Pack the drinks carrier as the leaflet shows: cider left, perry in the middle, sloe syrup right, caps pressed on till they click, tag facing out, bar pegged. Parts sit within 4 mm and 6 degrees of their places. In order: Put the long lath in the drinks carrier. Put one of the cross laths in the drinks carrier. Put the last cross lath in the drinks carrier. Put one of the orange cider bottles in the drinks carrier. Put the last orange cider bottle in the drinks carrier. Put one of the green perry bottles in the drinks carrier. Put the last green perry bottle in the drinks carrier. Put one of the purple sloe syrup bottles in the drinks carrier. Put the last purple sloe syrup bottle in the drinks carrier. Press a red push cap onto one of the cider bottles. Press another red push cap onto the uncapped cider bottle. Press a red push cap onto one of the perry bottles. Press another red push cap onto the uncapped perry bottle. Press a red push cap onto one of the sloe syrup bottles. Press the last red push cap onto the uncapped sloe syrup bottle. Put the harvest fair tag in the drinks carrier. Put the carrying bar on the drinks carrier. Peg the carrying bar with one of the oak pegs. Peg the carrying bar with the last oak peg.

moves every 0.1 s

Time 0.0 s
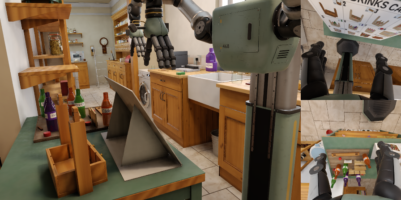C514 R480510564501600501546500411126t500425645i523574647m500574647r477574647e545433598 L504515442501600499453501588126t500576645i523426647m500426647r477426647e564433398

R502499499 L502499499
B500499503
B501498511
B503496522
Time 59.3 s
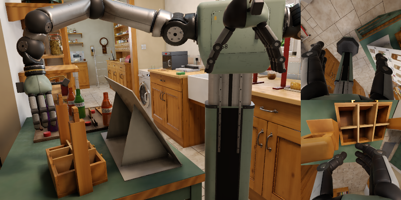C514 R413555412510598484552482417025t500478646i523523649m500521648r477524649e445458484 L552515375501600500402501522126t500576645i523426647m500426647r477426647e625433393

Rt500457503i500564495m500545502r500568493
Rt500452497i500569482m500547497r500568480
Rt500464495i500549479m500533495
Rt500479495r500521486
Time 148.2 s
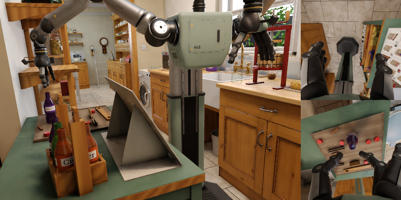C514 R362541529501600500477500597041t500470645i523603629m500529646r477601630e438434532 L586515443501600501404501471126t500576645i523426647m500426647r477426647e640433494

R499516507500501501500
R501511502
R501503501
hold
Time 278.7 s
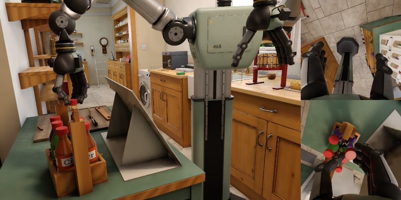C514 R434540421500600500548500588024t500477644i523518650m500519648r477511647e463432485 L579515410501600500400501497126t500576645i523426647m500426647r477426647e645433445

R502499501
hold
hold
hold
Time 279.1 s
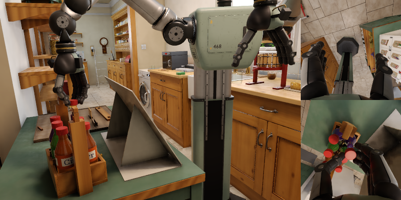C514 R434540420500600500548500588024t500477644i523518650m500519648r477511647e463432485 L580515410501600500400501497126t500576645i523426647m500426647r477426647e645433445

hold
hold
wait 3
R502498502
hold
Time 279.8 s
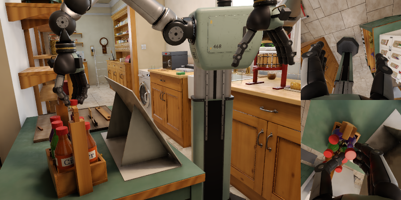C514 R434540421500600500548500588024t500477644i523518650m500519648r477511647e463432486 L580515410501600501400501497126t500576645i523426647m500426647r477426647e645433445

hold
hold
R500508501502500498500
R500516500505500496500
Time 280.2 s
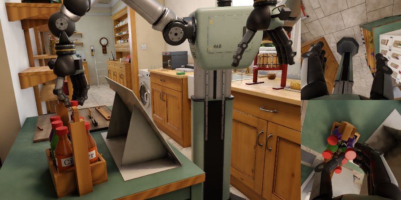C514 R434542421502600502548497588024t500477644i523518650m500519648r477511647e463432484 L580515411501600500400501497126t500576645i523426647m500426647r477426647e645433445

R500518500
R500516500
R501512502
R502509503
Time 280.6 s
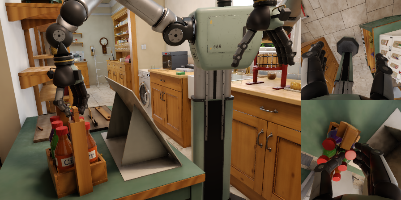C514 R434549420503600505548494588024t500477644i523518650m500519648r477511647e462437480 L580515410501600501400501497126t500576645i523426647m500426647r477426647e645433445

R502509502
R501509501
hold
hold
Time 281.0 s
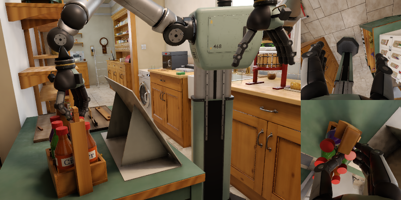C514 R434551420503600504548495588024t500477644i523518650m500518648r477511647e461439479 L580515410501600500400501497126t500576645i523426647m500426647r477426647e645433445

R501497502
R501492502
R501489502
R501487501
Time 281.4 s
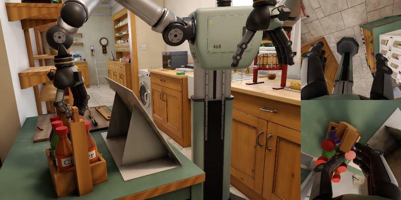C514 R434549421504600505548494588024t500477644i523518650m500518648r477511647e461437480 L579515410501600501400501497126t500576645i523426647m500426647r477426647e645433445

R502490501
hold
R501496501
hold
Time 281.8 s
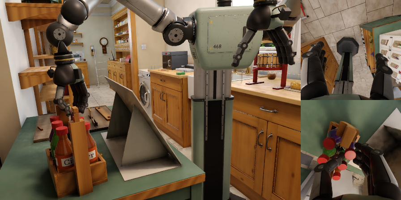C514 R434548420504600505548494588024t500477644i523518650m500518648r477511647e462436480 L580515410501600500400501497126t500576645i523426647m500426647r477426647e645433445

hold
hold
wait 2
R502503502500500500500t500501501i500497499m500492498
R502507502501500500500t500499500i500499500m500499500
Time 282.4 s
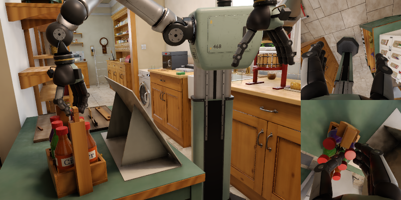C514 R434548421504600505548494588024t500476645i523518650m500518648r477511647e462437480 L580515410501600500400501497126t500576645i523426647m500426647r477426647e645433445

R501507501i500501500m500501500r500501500
R501503501i500503500
Rt500500499i500503500m500501499r500502500
Rt500499500i500503500r500502500
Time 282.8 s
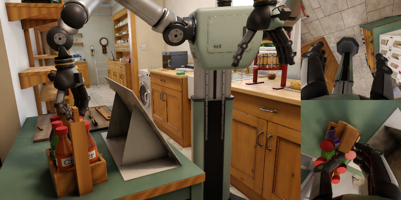C514 R434551421504600506548493588028t500475644i523519650m500521648r477512647e461438479 L580515410501600500400501497126t500576645i523426647m500426647r477426647e645433445

R501498501t500495500i500505499m500504499r500506500
Rt500491500i500507498m500510499r500512500
R501497501t500489501i500510498m500512499r500516500
Ri500508498m500508499
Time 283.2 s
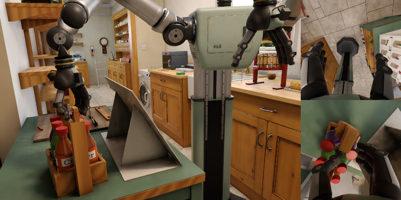C514 R434550421504600506548493588043t500468645i523526648m500529647r477523647e461438479 L580515410501600501400501497126t500576645i523426647m500426647r477426647e645433445

Rt500496500m500502499
Rt500499500i500502499m500499500
Rt500502500i500500499m500498500
Rt500503500
R501497501t500503500
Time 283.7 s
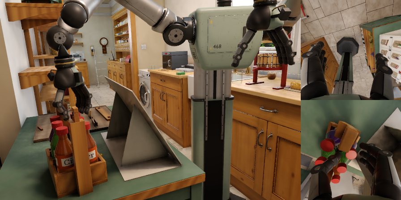C514 R434550421504600506548493588046t500466645i523530646m500530647r477530647e461438479 L580515410501600501400501497126t500576645i523426647m500426647r477426647e645433445

R501487501t500503500
R502477502
R502474502
R502477502
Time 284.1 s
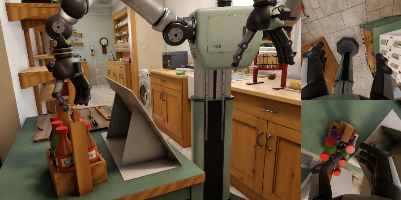C514 R434542421503600505548494588044t500468645i523530646m500530647r477530647e463434481 L580515410501600500400501497126t500576645i523426647m500426647r477426647e645433445

R501486501
hold
hold
hold
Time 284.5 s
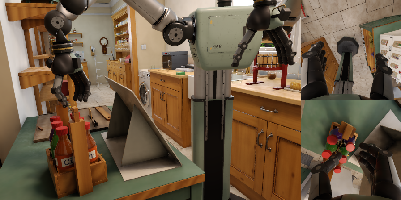C514 R434540421504600506548493588044t500468645i523530646m500530647r477530647e464432481 L580515410501600501400501497126t500576645i523426647m500426647r477426647e645433445

hold
R502498502t500494502i500511502m500506502r500510502
Rt500480504i500534502m500520504r500530502
Rt500465502i500553494m500534502r500550496
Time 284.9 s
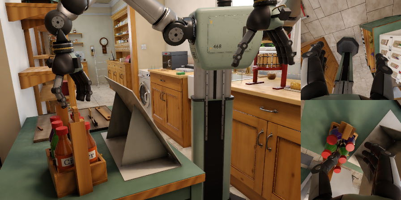C514 R434540421504600506548493588067t500458648i523551650m500543650r477549650e464432481 L580515410501600500400501497126t500576645i523426647m500426647r477426647e645433445

Rt500466499i500559481m500536498r500557484
Rt500473496i500536485m500525496r500543481
Rt500483496i500519488
Ri500509493r500510492
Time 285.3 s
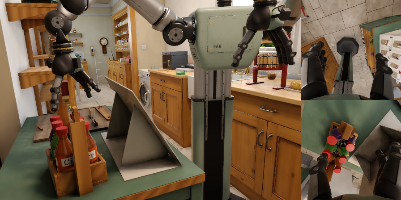C514 R434540421504600506548493588126t500427646i523598633m500573647r477599633e464432481 L580515410501600501400501497126t500576645i523426647m500426647r477426647e645433445

Rt500496499
R499499502t500501500m500499500
R488501505500498501500t500505500m500495500
R475504509500496501500t500508500m500492500
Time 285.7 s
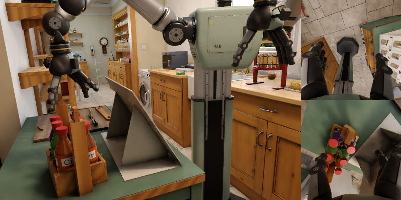C514 R430540422503600506546494588124t500428646i523603629m500570647r477602629e464433481 L580515410501600500400501497126t500576645i523426647m500426647r477426647e645433445

R464507515500494502500t500510499m500490499
R459509520501493503500t500510499m500490499
R461510529501491503500t500508499m500496499
R466510537500490503500t500506500m500496500
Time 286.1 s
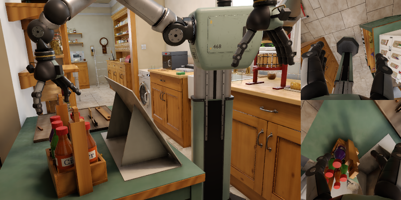C514 R412545431499600507535494593103t500439645i523603629m500560646r477603629e462437480 L579515410501600501400501497126t500576645i523426647m500426647r477426647e645433445

R477509544500490504500t500499501m500492501
R488509549500490504500t500510503i500497502m500474501r500497502
R497508551500490504500t500499499i500499500m500499500r500500499
R503508553500490504500t500502499i500501499m500507500r500501499
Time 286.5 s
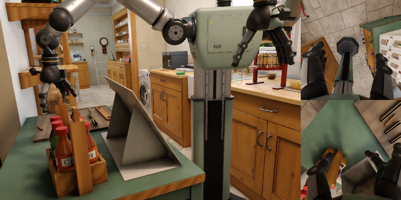C514 R406549452493600506521496598087t500442646i523601630m500548648r477601630e459434492 L580515410501600501400501497126t500576645i523426647m500426647r477426647e645433445

R505508553500490504500m500513499
R506508553500489504500t500500499m500506499
R506508553500489504500
R507508553500489503500e508489521
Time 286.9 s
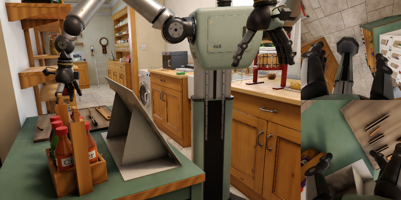C514 R408553475486599504505497600097t500442645i523603629m500557647r477603629e461428506 L580515410501600501400501497126t500576645i523426647m500426647r477426647e645433445

R506508554500489503500e508490519
R506508553499489504500
R506508553499489504500
R506508553499489503500
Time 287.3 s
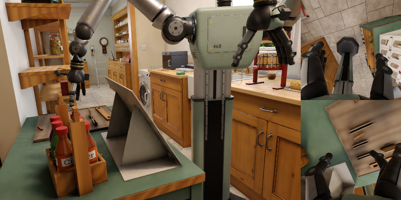C514 R409557498481598500488498599097t500442645i523603629m500557647r477603629e464424516 L580515410501600501400501497126t500576645i523426647m500426647r477426647e645433445

R506508554499489503500
R505508553499490503500
R506508553499491503500
R506508553499491503500
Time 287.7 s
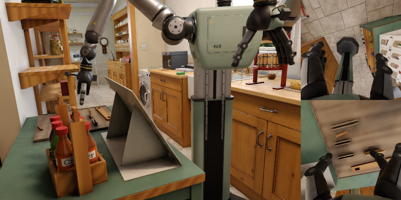C514 R410561521477597494473499596098t500442645i523603629m500557647r477603629e466424526 L580515410501600501400501497126t500576645i523426647m500426647r477426647e645433445

R506508554499491503500
R505509551499492503500e496511517
R505510543499493502500e491513508
R504511532499495501500e490514507
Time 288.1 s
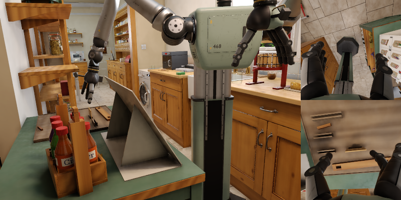C514 R412565541475596490462500592098t500442645i523603629m500557647r477603629e464428532 L580515411501600500400501497126t500576645i523426647m500426647r477426647e645433445

R502515518499497501500e490516508
R502518508
R502512503
hold
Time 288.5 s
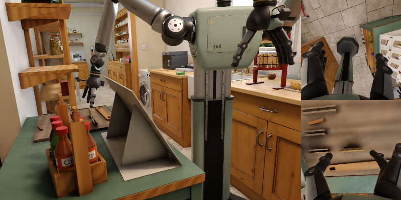C514 R412572544475596489460500592098t500442645i523603629m500557647r477603629e460434535 L580515410501600501400501497126t500576645i523426647m500426647r477426647e645433445

hold
hold
hold
hold
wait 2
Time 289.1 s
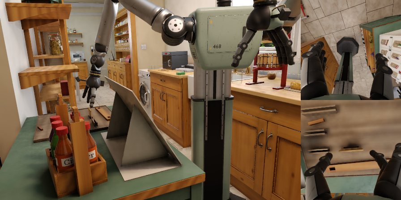C514 R412571544475596489460500592098t500442645i523603629m500557647r477603629e460434535 L580515410501600501400501497126t500576645i523426647m500426647r477426647e645433445

R500502500
R499505500
R498508500
R498511500
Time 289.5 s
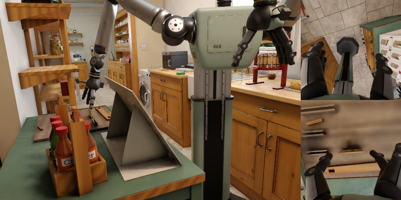C514 R411574544475596489460500592098t500442645i523603629m500557647r477603629e459436535 L580515410501600501400501497126t500576645i523426647m500426647r477426647e645433445

R500513500
R501512501
R501509501
R501506501
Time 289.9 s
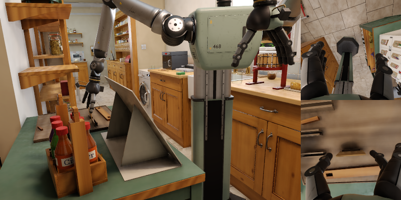C514 R410579544475596489460500592098t500442645i523603629m500557647r477603629e456440535 L580515410501600501400501497126t500576645i523426647m500426647r477426647e645433445

hold
hold
hold
Rt500507501i500501499m500492501r500501499
hold
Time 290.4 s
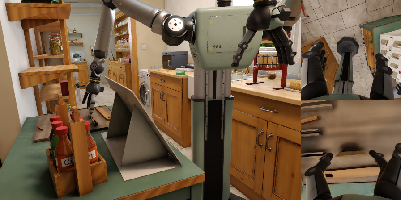C514 R411580544475596489460500592091t500444645i523603628m500554647r477603629e456441535 L580515410501600501400501497126t500576645i523426647m500426647r477426647e645433445

R501500501t500506500m500492501
Rt500504500m500492501
Rt500503499m500492500
Rt500503499m500492500
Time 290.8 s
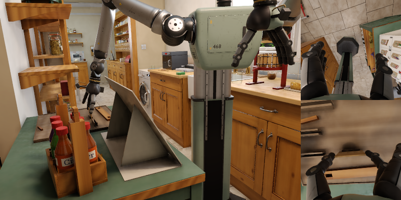C514 R411580544475596489460500592078t500449645i523604628m500545648r477604628e455441535 L580515410501600501400501497126t500576645i523426647m500426647r477426647e645433445

hold
Rt500504500m500492500
Rt500506500
Rt500508500
Rt500510500
Rt500510500
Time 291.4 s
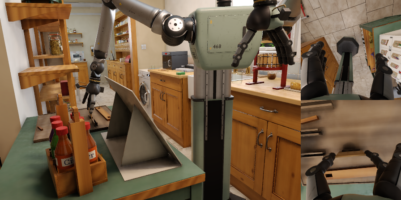C514 R411580544475596489460500592075t500451645i523604628m500544648r477604628e455441535 L580515410501600501400501497126t500576645i523426647m500426647r477426647e645433445

R501498501t500510500
R501496501
R501493501
R501489501
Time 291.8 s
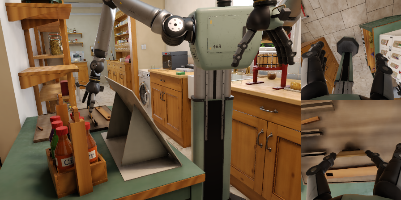C514 R411578544475596489460500592075t500453645i523604628m500546648r477604628e456440535 L580515410501600500400501497126t500576645i523426647m500426647r477426647e645433445

R501487501
R501485501
R501486501
R501489501
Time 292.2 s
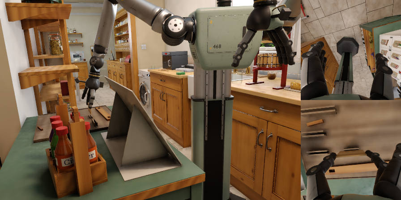C514 R411572544475596489460500592075t500453645i523604628m500546648r477604628e459436534 L580515410501600500400501497126t500576645i523426647m500426647r477426647e645433445

R501492501
R501495501
hold
hold
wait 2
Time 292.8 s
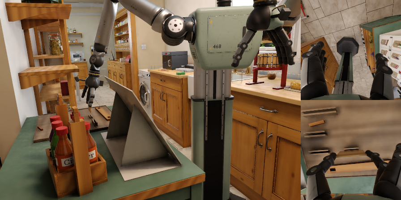C514 R411571544475596489460500592075t500453645i523604628m500546648r477604628e460434534 L580515410501600500400501497126t500576645i523426647m500426647r477426647e645433445

R502496488e502496497
R503493473e503492491
R503491461501499500500e503489485
R504490453
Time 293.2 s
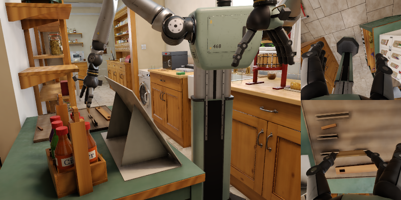C514 R412568530475596489459499591075t500453645i523604628m500546648r477604628e461431530 L580515410501600500400501497126t500576645i523426647m500426647r477426647e645433445

R504489450500499500500
R504490450500498499500
R503489450
R503489450500499500500
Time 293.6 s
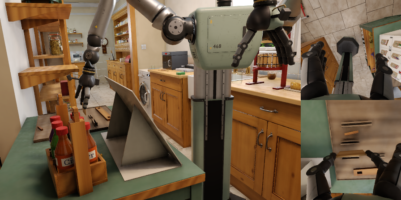C514 R414564508476596489458499591075t500453645i523604628m500546648r477604628e464426522 L580515410501600500400501497126t500576645i523426647m500426647r477426647e645433445

R504489449499498500500
R505489449
R507490450500499499500
R509491450500498499500
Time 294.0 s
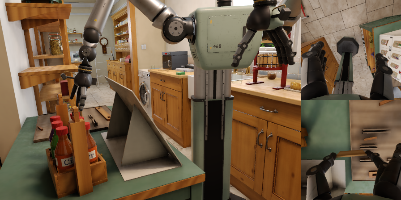C514 R416560485477597489455500590075t500453645i523604628m500546648r477604628e465423514 L580515410501600500400501497126t500576645i523426647m500426647r477426647e645433445

R512492450500498500500
R515494451500498500500
R518495452
R520496452500499500500e491511491
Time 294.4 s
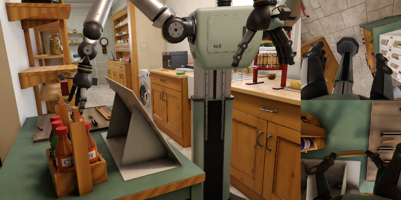C514 R424558463477597489453499588075t500453645i523604628m500546648r477604628e465423506 L580515410501600500400501497126t500576645i523426647m500426647r477426647e645433445

R523498453500498499500e489513492
R524498454
R525498455500499500500
R525499455500499500500
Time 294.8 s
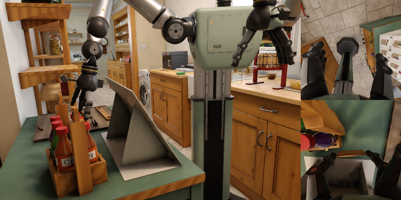C514 R435558443478597489451499587075t500453645i523604628m500546648r477604628e462428499 L580515410501600500400501497126t500576645i523426647m500426647r477426647e645433445

R526499455500498500500
R526498454
R525498456499499500500
R524499458499499499500
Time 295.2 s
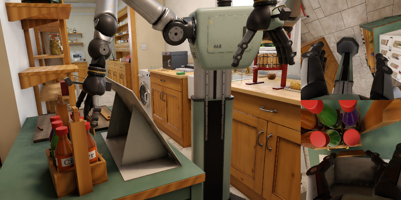C514 R446558423478597488450499586075t500453645i523604628m500546648r477604628e463432486 L580515410501600500400501497126t500576645i523426647m500426647r477426647e645433445

R520502465500499499500e501513471
R515505474e498516477
R509512486
R503516496
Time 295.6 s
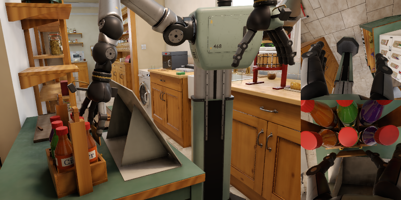C514 R452563413479597489449499586075t500453645i523604628m500546648r477604628e463437476 L580515410501600500400501497126t500576645i523426647m500426647r477426647e645433445

R501511501
hold
R502498501
hold
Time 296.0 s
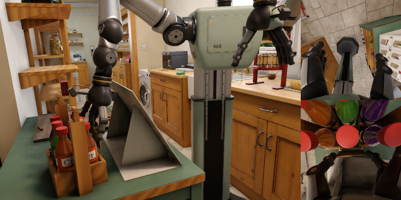C514 R452564413479597488449499586075t500453645i523604628m500546648r477604628e463439474 L580515410501600500400501497126t500576645i523426647m500426647r477426647e645433445

hold
hold
hold
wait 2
R499501500500500501500
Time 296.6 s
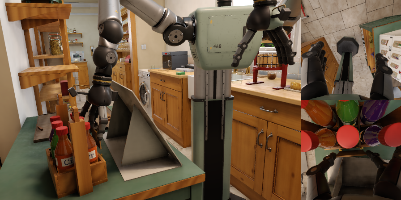C514 R452564413479597488449499586075t500453645i523604628m500546648r477604628e463439474 L580515410501600501400501497126t500576645i523426647m500426647r477426647e645433445

R498504499499500502500
R498503499
hold
hold
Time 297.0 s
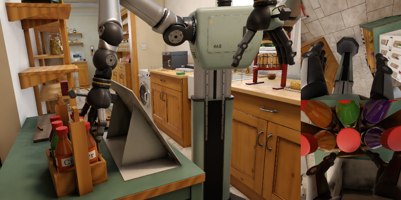C514 R451566412478597487449499586075t500453645i523604628m500546648r477604628e463440473 L580515410501600501400501497126t500576645i523426647m500426647r477426647e645433445

hold
hold
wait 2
R502501501500500501500
R502503501
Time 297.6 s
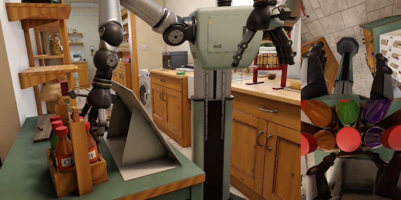C514 R451566413477597488449499586075t500453645i523604628m500546648r477604628e463440473 L580515410501600500400501497126t500576645i523426647m500426647r477426647e645433445

R502505501500500501500
R501506501
R501506501
R501505501
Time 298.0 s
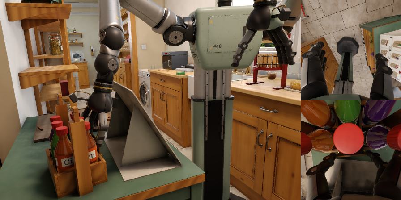C514 R451570412476596488449499586075t500453645i523604628m500546648r477604628e463442471 L580515410501600500400501497126t500576645i523426647m500426647r477426647e645433445

R501503502
hold
hold
hold
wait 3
